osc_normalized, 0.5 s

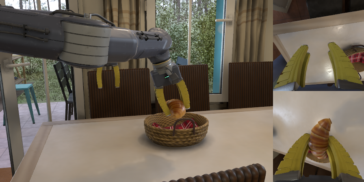R 745 -64 950, 31 1 -95, -95 5 -31, 47. L 520 330 961, 1 1 -100, 100 0 1, 60. Camera 503 -939 1225, 11 97 -22, 99 -12 -2

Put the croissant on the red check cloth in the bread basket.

[0.159, 0.646, -0.024, -0.009, -0.116, 0.015, 0.17, 0.000, 0.000, 0.000, 0.000, 0.000, 0.000, -0.08]
